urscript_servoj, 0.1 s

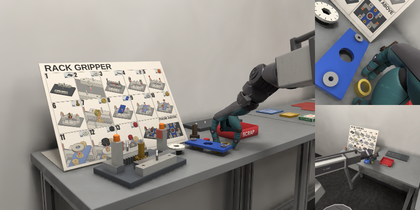R joints 31 77 103 27 -48 -47, 647 -269 18, 0 0 -100, 100 6 0, 42, tips 15 19 122, 23 76 123, 7 76 123, -9 31 78, -18 32 70. Torso joints 713. Camera 165 490 280, 71 -69 -16, -70 -72 -1
servoj([0.5363, 1.3370, 0.103, 0.4680, -0.8334, -0.8222])
rq_move(140)
set_thumb([0.015, 0.019, 0.122])
set_index([0.023, 0.076, 0.123])
set_middle([0.007, 0.076, 0.123])
set_ring([-0.009, 0.031, 0.078])
set_little([-0.018, 0.032, 0.070])
set_torso([0.713])

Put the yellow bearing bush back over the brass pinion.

rq_move(163)
set_thumb([0.015, 0.024, 0.122])
set_index([0.023, 0.072, 0.123])
set_middle([0.007, 0.071, 0.123])
set_little([-0.018, 0.032, 0.071])
